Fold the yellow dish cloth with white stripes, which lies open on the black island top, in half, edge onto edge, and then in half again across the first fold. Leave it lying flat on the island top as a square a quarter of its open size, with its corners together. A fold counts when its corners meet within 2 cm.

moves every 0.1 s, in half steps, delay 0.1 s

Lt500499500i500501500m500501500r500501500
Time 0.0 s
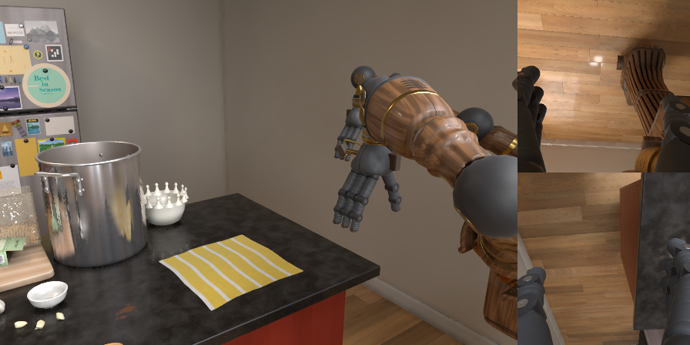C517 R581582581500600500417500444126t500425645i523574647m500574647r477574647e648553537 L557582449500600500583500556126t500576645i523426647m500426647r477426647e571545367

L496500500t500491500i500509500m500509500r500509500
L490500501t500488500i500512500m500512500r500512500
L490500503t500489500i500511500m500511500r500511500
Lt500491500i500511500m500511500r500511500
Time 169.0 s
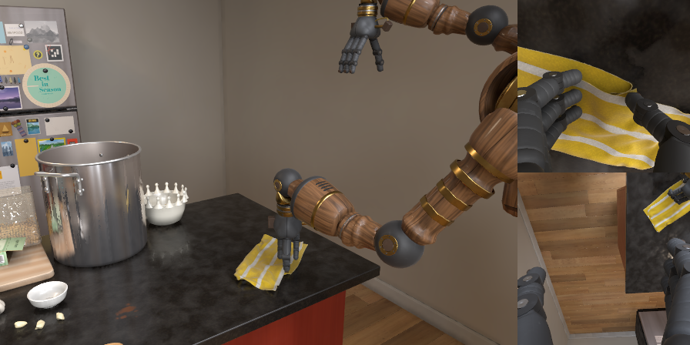C517 R581516581500600500417500444126t500425645i523574647m500574647r477574647e648488537 L519646517501600505488505401047t500533645i523469646m500468646r477468646e573600448

L500508498
L500508500
L500508500t500503500i500497500m500497500r500497500
L500508498t500504500
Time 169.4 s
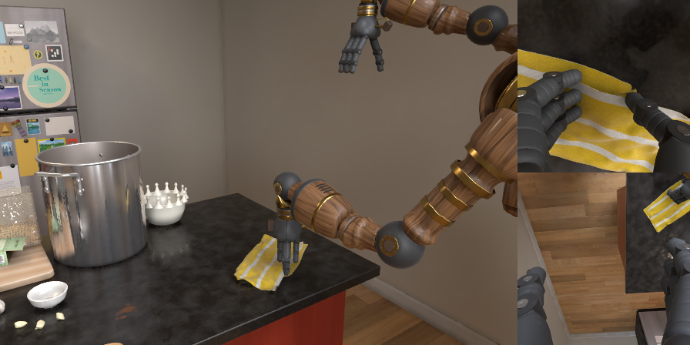C517 R581516581500600500417500444126t500425645i523574647m500574647r477574647e648488537 L519647516501600504488504401047t500533645i523468646m500468646r477468646e573600448

L500508496500500500500t500506500i500496500m500496500r500496500
L499508494t500508500i500496500m500496500r500496500
L499506492t500509501i500496500
L499506490500500500500t500511501i500495500m500495500r500496500
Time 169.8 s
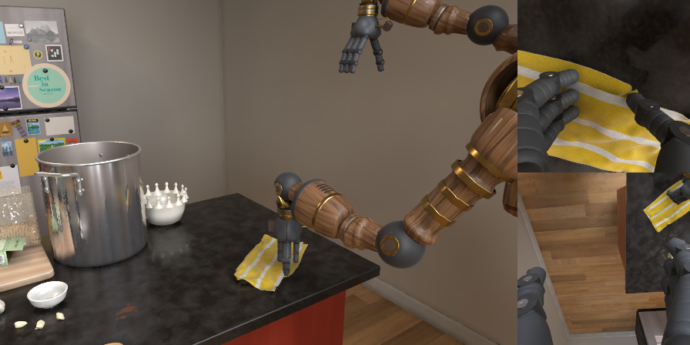C517 R581516581500600500417500444126t500425645i523574647m500574647r477574647e648488537 L519647516500600504487504401054t500536644i523464646m500464646r477464646e573600448

L499506490t500511501r500496500
L499506492t500513500i500495500m500495500r500495500
L499506492t500511500r500496500
L499506492500500500500t500512500i500495500m500495500r500494500
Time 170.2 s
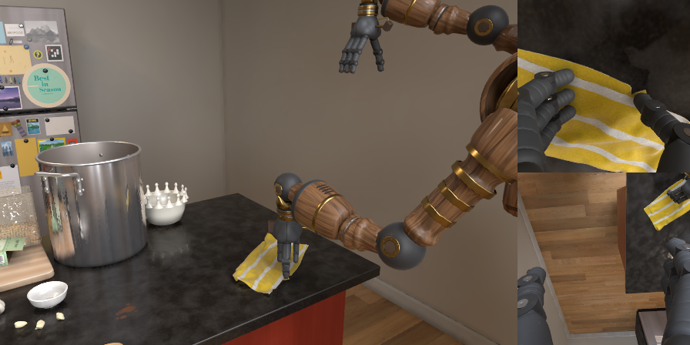C517 R581516581500600500417500444126t500425645i523574647m500574647r477574647e648488537 L519647514500600503487503401069t500546645i523459646m500459646r477459646e573600446

L499506492t500510500i500495500m500495500r500495500
L499504492t500509500i500494500m500494500r500494500
L499504492i500494500
L501504494i500495500
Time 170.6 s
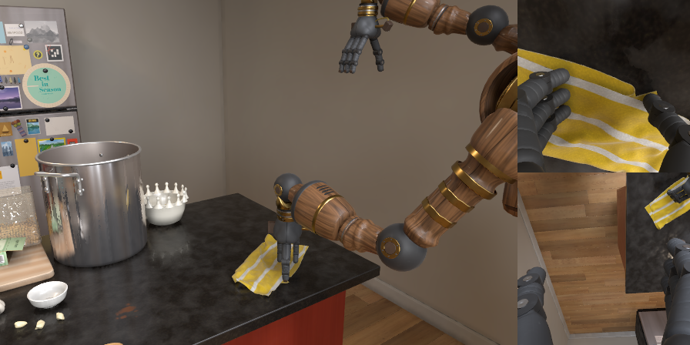C517 R581516581500600500417500444126t500425645i523574647m500574647r477574647e648488537 L518648513500600503487503401084t500555645i523454646m500454646r477453646e573601445

Lt500501500
L500504498500500498500t500499500
Lt500497500
Lt500496500
